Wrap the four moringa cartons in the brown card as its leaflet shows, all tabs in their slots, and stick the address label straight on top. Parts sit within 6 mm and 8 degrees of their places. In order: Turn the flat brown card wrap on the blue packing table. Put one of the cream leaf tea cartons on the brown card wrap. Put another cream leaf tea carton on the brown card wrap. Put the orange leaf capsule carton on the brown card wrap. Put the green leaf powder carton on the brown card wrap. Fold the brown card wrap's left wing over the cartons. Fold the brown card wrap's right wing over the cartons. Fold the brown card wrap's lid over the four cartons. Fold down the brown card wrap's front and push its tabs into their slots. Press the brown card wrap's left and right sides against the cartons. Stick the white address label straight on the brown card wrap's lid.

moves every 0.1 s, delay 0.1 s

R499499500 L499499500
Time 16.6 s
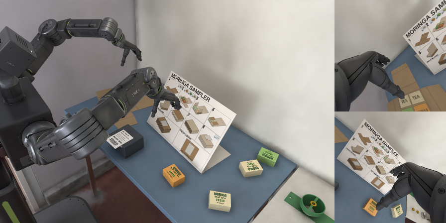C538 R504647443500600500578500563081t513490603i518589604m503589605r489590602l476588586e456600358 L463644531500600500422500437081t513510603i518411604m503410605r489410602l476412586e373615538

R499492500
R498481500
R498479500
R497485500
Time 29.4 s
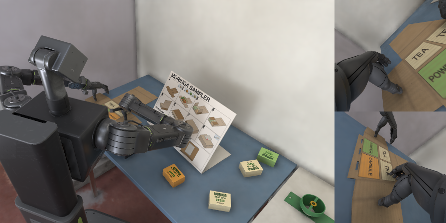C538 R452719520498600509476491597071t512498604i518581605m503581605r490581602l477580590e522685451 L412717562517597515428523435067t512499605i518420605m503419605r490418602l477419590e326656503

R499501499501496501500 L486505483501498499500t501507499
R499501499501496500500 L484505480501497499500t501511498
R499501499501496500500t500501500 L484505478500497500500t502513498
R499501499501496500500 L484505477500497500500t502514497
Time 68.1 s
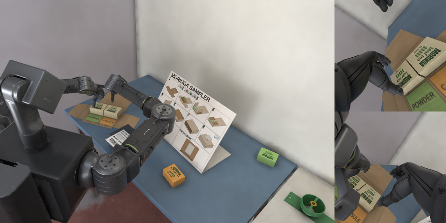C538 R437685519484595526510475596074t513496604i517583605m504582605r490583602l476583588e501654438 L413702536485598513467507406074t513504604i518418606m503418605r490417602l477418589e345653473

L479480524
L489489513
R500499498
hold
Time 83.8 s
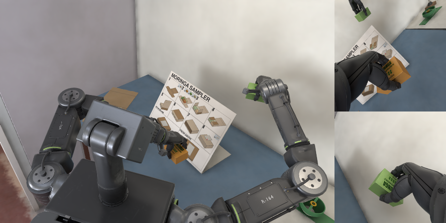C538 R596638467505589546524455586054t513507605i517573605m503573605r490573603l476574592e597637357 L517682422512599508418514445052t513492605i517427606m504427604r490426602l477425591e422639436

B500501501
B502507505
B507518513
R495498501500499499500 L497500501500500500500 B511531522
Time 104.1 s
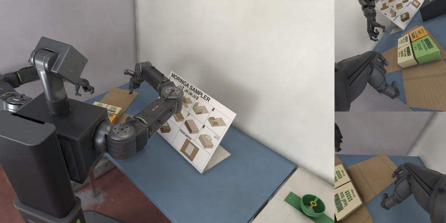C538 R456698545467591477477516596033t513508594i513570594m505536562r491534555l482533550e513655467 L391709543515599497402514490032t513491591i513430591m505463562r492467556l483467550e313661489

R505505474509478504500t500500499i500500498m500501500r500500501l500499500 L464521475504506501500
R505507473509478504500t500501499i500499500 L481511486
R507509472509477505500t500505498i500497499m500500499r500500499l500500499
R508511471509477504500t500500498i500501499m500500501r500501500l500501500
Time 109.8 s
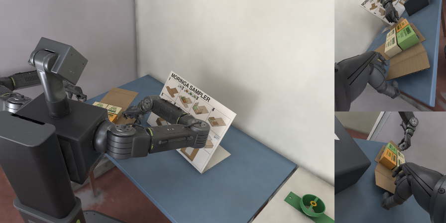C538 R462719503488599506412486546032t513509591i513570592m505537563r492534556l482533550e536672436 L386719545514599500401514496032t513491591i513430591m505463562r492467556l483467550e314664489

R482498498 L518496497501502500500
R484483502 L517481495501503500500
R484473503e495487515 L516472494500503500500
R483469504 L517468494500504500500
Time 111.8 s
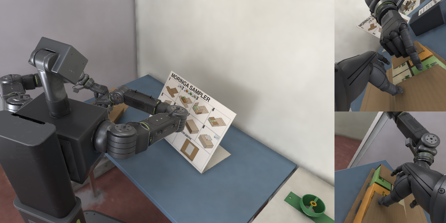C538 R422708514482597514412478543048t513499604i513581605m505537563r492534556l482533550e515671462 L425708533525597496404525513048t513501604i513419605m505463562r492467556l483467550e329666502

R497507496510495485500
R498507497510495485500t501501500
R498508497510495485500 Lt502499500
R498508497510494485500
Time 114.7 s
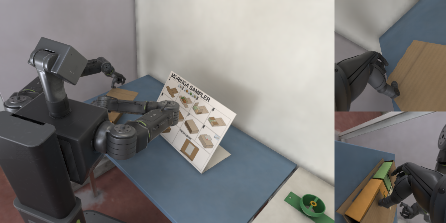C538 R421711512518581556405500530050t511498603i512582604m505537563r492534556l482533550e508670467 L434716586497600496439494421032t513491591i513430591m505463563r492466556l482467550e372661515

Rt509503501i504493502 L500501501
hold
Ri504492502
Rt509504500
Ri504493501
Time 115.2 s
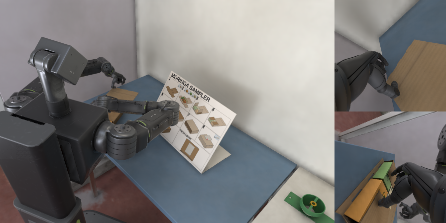C538 R421711512517581557405499530050t511497604i512581605m505537563r492534556l482533550e509670467 L434717586497600495439494421032t513491591i513430591m505463563r492466556l482467550e372661515

hold
L500501500
L500511499
Rt508504500i504492501 L501520499500499500500e506507499
Ri504491501 L501523498
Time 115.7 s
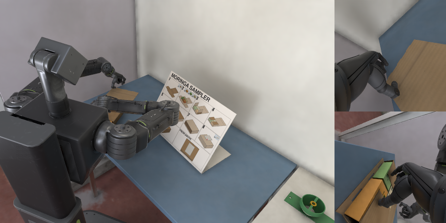C538 R421711512518581556405500530049t512498604i513582604m505537563r492534556l482533550e508670467 L434718586497600496439494421032t513491591i513430591m505463563r492466556l482467550e373662515

Rt508504501 L500518498
Rt507504501 L499511496
L498505493
Ri503491502 L497504491i500500501
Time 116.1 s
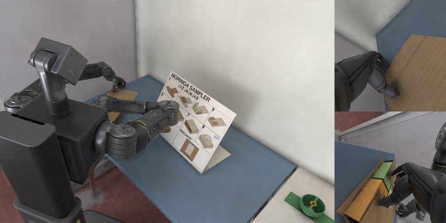C538 R421711512518581556405500530050t511497604i513581604m505537563r492534556l482533550e508670467 L434723586497600496439495421031t512490591i513430591m505463563r492466556l482467550e372664515

L497503490
Rt507505501 L498499493t501502500
L498494495i500501502
Rt507506501 L499487496
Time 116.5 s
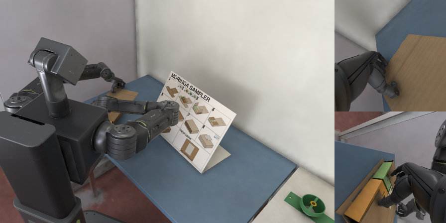C538 R421711512517581557405499530050t511497604i512581605m505537563r492534556l482533550e509670467 L434723583497600496439495421034t513491591i512427592m505463563r492466556l482467550e369663515

Rt506506501i504492502 L499480496i501504500
L499473495i501506499
L499467492i501507499
Rt506506501 L497462488i502508499e483478499
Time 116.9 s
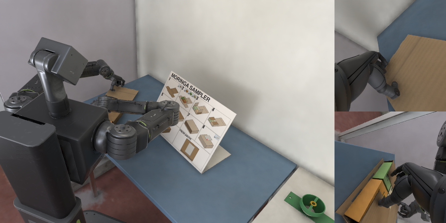C538 R421711512517581556405499530049t511497604i512581605m505537563r492534556l482533550e509670467 L433716582497600496440495420035t513492591i512425593m505463563r492466556l482467550e366659515

Ri504492501 L496457483t500499500i502510499
Rt505507501 L494455477i502511498
L492454470i502512498
L491456464i502512498
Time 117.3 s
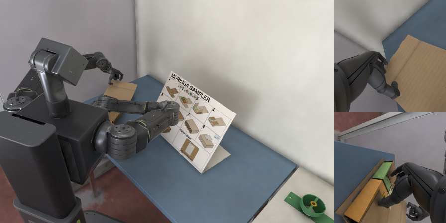C538 R421711512517581556405499530049t511497604i512580605m505537563r492534556l482533550e509670467 L432701577497600496440495420034t513491591i512426592m505463563r492466556l482467550e358650515

L489460459i502512498
Rt505507501 L488463456i500501500e469479489
Rt505508501 L489469459i499495501
L496486486i499494501
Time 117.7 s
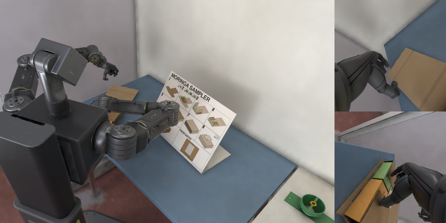C538 R421711512517581557405499530049t511497604i512580605m505537563r492534556l482533550e509670467 L427688564497600497440495420029t513491591i514436591m505463563r492466556l482467550e347644512

Rt505509501 L505502518
Rt505509501 L511515542
Rt505510501i505493501 L512522550499501500500
L506530548500506500500
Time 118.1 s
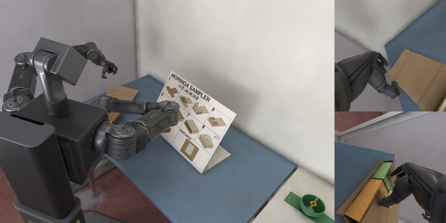C538 R421711512517581557405499530048t511498604i512580605m505537563r492534556l482533550e509670467 L429688569497600495439494421031t513491591i513431591m505463563r492466556l482467550e354646514

L500537544501510500500
Rt504510501 L496543541502513500500
L494544537502513500500
L495532525502509500500
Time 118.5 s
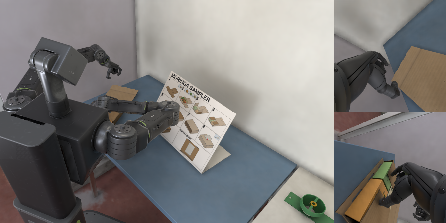C538 R421711512517581557405499530047t510500604i513581604m505537563r492534556l482533550e509670467 L430701584496600495431493428031t513491591i513431591m505463563r492466556l482467550e366655516

L497518513
hold
hold
hold
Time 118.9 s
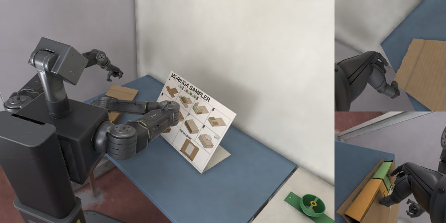C538 R421711512517581557405499530046t510501604i513581604m505537563r492534556l482533550e509670467 L429707589496600496426494432031t513491591i513431591m505463563r492466556l482467550e370658516

L500500500500500500500
hold
Rt506507500
hold
L500507500
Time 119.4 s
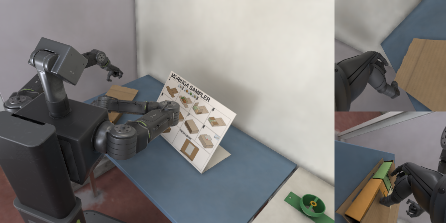C538 R421711512517581557405499530045t510501604i513581604m505537563r492534556l482533550e509670467 L429707589496600496426494432031t513491591i513431591m505463563r492466556l482467550e370658516

Rt506507501 L500519500
L500531500
L500537501
L500535499e508515497
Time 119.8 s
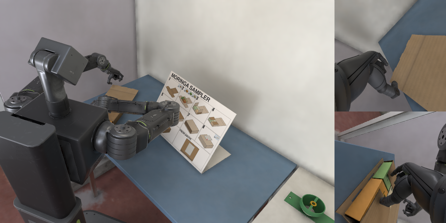C538 R421711512517581557405499530045t510502604i513581605m505537563r492534556l482533550e509670467 L429715589496600496426494433031t513491591i513431591m505463563r492466556l482467550e372662515

Rt507506501 L499528494
L497517489
R502508501 L496506485
L495493485
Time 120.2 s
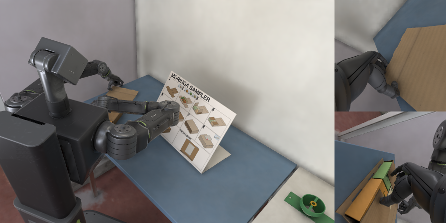C538 R421711512517581557405499530045t510502604i513580605m505537563r492534556l482533550e509670467 L429722587496600497427495432033t513491591i512428591m505463563r492466556l482467550e369665515

L496479487i500502500
Ri504494502 L496466485500504499500i501506500
L494455482500510499500i501508500
L492450477500516499500i502510500e471479496
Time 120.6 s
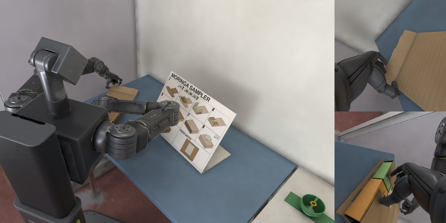C538 R421711512517581557405499530044t510502604i513580605m505537563r492534556l482533550e509670467 L427713583496600497424496435035t513491591i512424592m505463563r492466556l482467550e360660515

Rt508505501 L489449472501520498500i502511499e467480494
Ri504494501 L487453467501522498500i501508499e465483491
L485458462501523497500i501506499e463486489
L483464457500521498500
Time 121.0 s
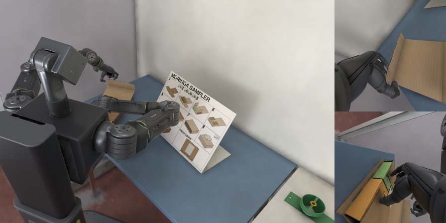C538 R421711512517581557405499530044t510502604i513580605m505537563r492534556l482533550e509670467 L423696572499600500411499455030t513491591i513433591m505463563r492466556l482467550e348653512

L482472451499519499500i501502500
Ri504495501 L482483451499518499500i500501500
L483494456499518499500i500500501
Rt508504500 L485503469499519500500i500499500
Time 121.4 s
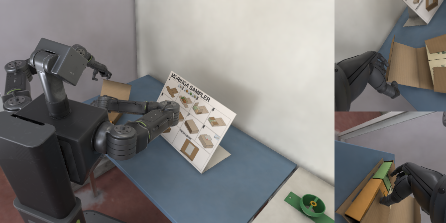C538 R421711512517581557405499530044t510502604i513580605m505537563r492534556l482533550e509670467 L416689557500600501403500475030t513491591i513434591m505463563r492466556l482467550e335652507

L489506485498521500500i500499500
Rt509504500 L491506500498523501500i500499500
L493506509499524500500
L494507512500524500500i500499501
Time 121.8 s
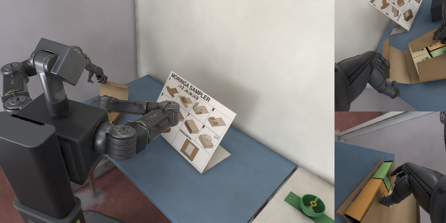C538 R421711512517581557405499530044t510502604i513580605m505537563r492534556l482533550e509670467 L413691554500600500400500500031t513491591i513431591m505463563r492466556l482467550e335654507

R502508502i504495501 L494509512500522500500e521502511
Rt509504501i504495500 L494517512500518500500e519498510
L495528511i499500500e514501507
L496539509
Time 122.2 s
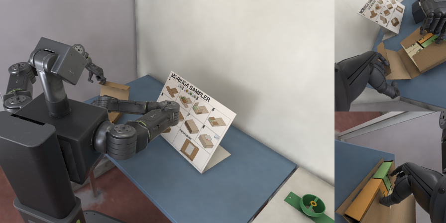C538 R421711512517581557405499530045t510502604i513580604m505537563r492534556l482533550e509670467 L411696558501600500403501522032t513491591i513430592m505463563r492466556l482467550e342655510

L497546506
R503509501 L499550503
Rt509505501i503496502 L500551501i500500499
L500547499
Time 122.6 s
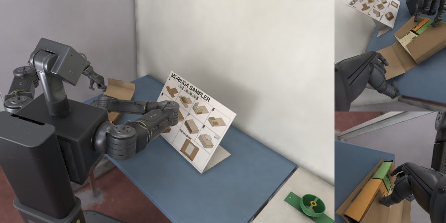C538 R421711512517581557405499530045t510502604i513580604m505537563r492534556l482533550e509670467 L410713560500600500403501523032t513491591i513430592m505463563r492466556l482467550e344662510

Rt510504501 L499540497
L499529495
L498516492
L497507490i500500501
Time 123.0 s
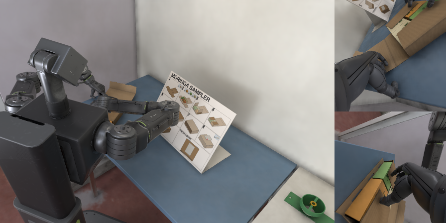C538 R421711512517581557405499530044t510502604i512581605m505537563r492534556l482533550e509670467 L410723559501600500403501523032t513491591i513430591m505463563r492466556l482467550e344667509

Rt510503500i504496501 L497503488
L497500489
Rt510502500 L498496491
L497491492i500499502
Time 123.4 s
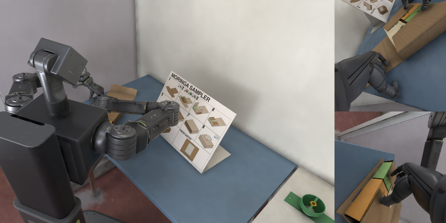C538 R421711512517581557405499530045t510502604i512581605m505537563r492534556l482533550e509670467 L409723555501600500403501523032t513491591i513430591m505463563r492466556l482467550e340667508

Rt511502501 L497486492
L497484489i500501500
Rt511503501 L496486485i500501499
L496489483
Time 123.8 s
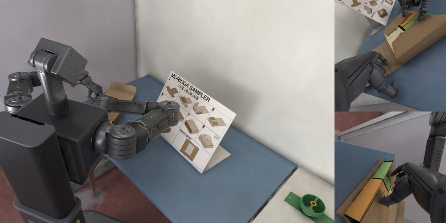C538 R421711512517581557405499530045t510501604i512581605m505537563r492534556l482533550e509670467 L407718551500600500403500523032t513491591i513430592m505463563r492466556l482467550e336665506

L496492481
L497495484
L498498490
Rt511502500
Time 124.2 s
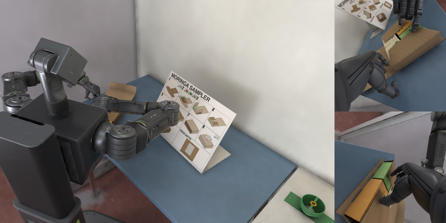C538 R421711512517581557405499530045t510501604i512581605m505537563r492534556l482533550e509670467 L406716546500600500403500523031t513491591i513431592m505463563r492466556l482467550e331663504

hold
hold
L505484516500494501500
L509470531500487501500
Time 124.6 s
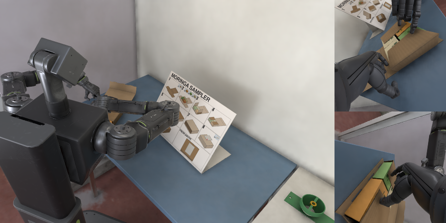C538 R421711512517581557405499530045t510501604i512581605m505537563r492534556l482533550e509670467 L406715547500600500402500521031t513491591i513431592m505463563r492466556l482467550e331663504

Rt512502501i505496501 L512467538500481501500e518485513
L512475536500478501500e517485512
Rt512503501 L512483536500477501500
L513487538500476502500
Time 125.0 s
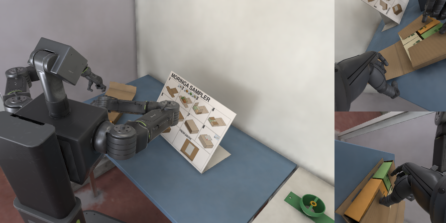C538 R421711512517581557405499530046t510501604i513581604m505537563r492534556l482533550e509670467 L410706559499600499400499498031t513491591i513431592m505463563r492466556l482467550e338658508

L513489540500475502500
L514491541501475502500
Rt511502501i504496502 L514494542500475502500
L515498543500476503500
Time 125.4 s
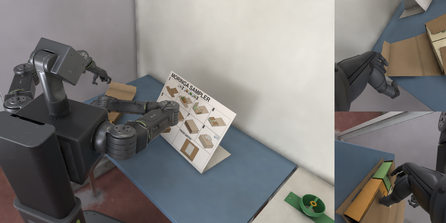C538 R421711512517581557405499530046t510501604i513581605m505537563r492534556l482533550e509670467 L415702573497600498405496470031t513491591i513431592m505463563r492466556l482467550e347656512

L516505544499476504500
Rt511502500i504496501 L516511543499476504500
Rt511501500 L513519534500480503500
L509525523501485503500
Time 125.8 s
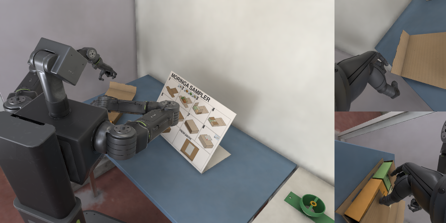C538 R421711512517581557405499530046t510501604i513581605m505537563r492534556l482533550e509670467 L421705587494600494416492446031t513491591i513431592m505463563r492466556l482467550e364656515

L504528509501491502500
Rt511500500 L501527498501495501500e500508500
L498518489
Ri504495500 L496507485500500500500
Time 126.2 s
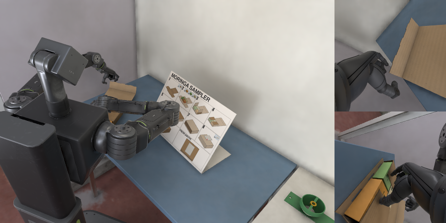C538 R421711512517581557405499530046t510501604i513581605m505537563r492534556l482533550e509670467 L422714588493600494421491439031t513491591i513431592m505463563r492466556l482467550e366659515

L495493485500503500500
L495482487500507500500
L495475486500511500500
L494471485500514499500
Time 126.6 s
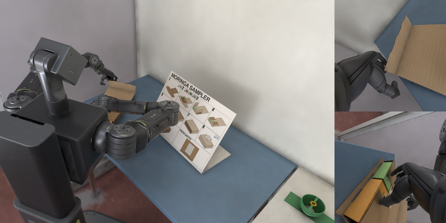C538 R421711512517581557405499530047t510500604i513581604m505537563r492534556l482533550e509670467 L420709583493600495417491444032t513491591i513431592m505463563r492466556l482467550e359657515

Rt511502500 L492469482501517498500
Ri504495502 L490468478501520497500
L489472474501522496500
L489476471501523496500
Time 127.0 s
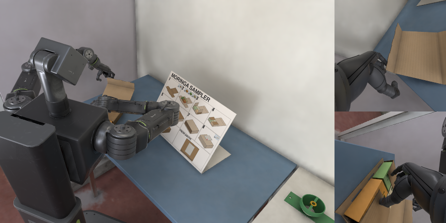C538 R421711512517581557405499530047t510500604i513582604m505537563r492534556l482533550e509670467 L417699576495600498407495463032t513491591i513430592m505463563r492466556l482467550e350654513

L489481469501524496500e475496491
Rt511503501 L488487467500524496500
Ri504494501 L489494468499525497500
L490499470499525498500
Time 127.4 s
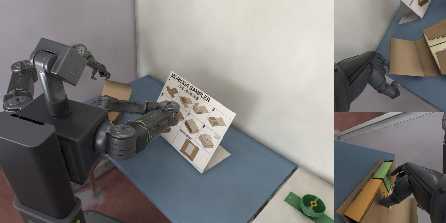C538 R421711512517581557405499530047t510500604i513582605m505537563r492534556l482533550e509670467 L412694566499600501401499490032t513491591i513430592m505463563r492466556l482467550e341653510

Rt511504501 L491503473499525499500
L493505477499523500500
Ri504494502 L496504485499517500500
hold
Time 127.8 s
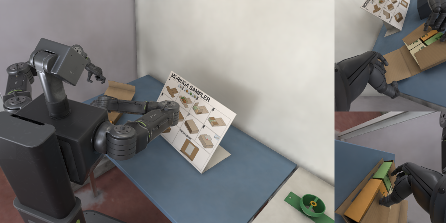C538 R421711512517581557405499530047t510500604i513581604m505537563r492534556l482533550e509670467 L409695558500600500401500516032t513491591i513430592m505463563r492466556l482467550e339655509

Rt511505501
L500501499
Ri504493501
hold
L510497508500498502500t500499500i500502500
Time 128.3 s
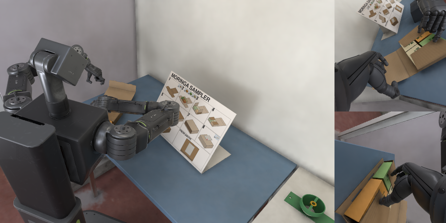C538 R421711512517581557405499530047t510500604i513581605m505537563r492534556l482533550e509670467 L409695557500600500402500519032t513491591i513430592m505463563r492466556l482467550e339656509

L528491521500494505500t500492499i501508498m500500498r500500498l500500498e536489516
L541489532501490508500t500496500i500504500m500500499r499500500l500501500e554483521
Re500502499 L545492536501486509500t500493499i501508499r500500499l500500499e562482519
L537497531501483508500t500501500i500499501m500500501r500500501l500500501
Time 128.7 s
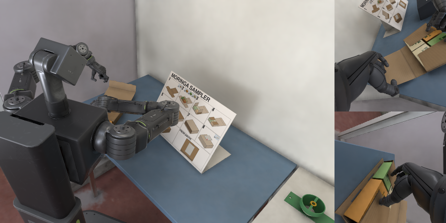C538 R421711512517581557405499530047t510500604i513581605m505537563r492534556l482533550e509670467 L418693564494600499401494512024t513486591i513436591m505463561r492466555l482467550e354651514

L525500523500479506500
Rt510505500 L516501516500477504500t500502500
Ri504492502 L511502512500476502500i500499500
L509504511500475502500t500499500
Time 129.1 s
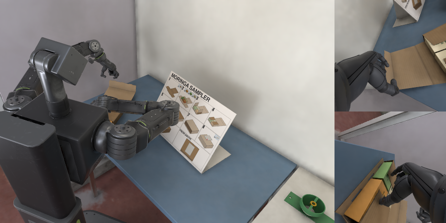C538 R421711512517581557405499530047t510500604i512581604m505537563r492534556l482533550e509670467 L427693571488599496401487489025t513486590i513435591m505463562r492466556l482467550e363649515

L509505510500475502500
L509505510500476502500i500502500
L508506510500476502500t500496499i500505499m500500499r500500499l501500499
Rt510505501 L507506510499476502500t500499500i500501500m501500500r500500499e510494500
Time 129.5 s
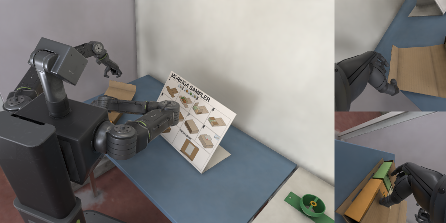C538 R421711512517581557405499530047t510500604i512582605m505537563r492534556l482533550e509670467 L430694575487599492409485461023t513485590i514436591m505463562r492466556l482467550e365648516

Rt510506501i504491501 L507507511499476502500m500500501r499500500l501500500
L507507511499476502500m500500501r500500501
L507508511500475502500l500500501
Rt511507501 L507508510500475502500
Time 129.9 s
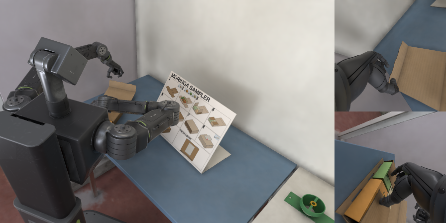C538 R421711512517581557405499530047t510500604i512581604m505537563r492534556l482533550e509670467 L432697578487598487424482437022t513484590i514437591m505463563r492466556l483467550e370647516

L507508510500476502500
L507508510499476502500t501499500i500501500
L507508510499476502500
L506506508500480501500
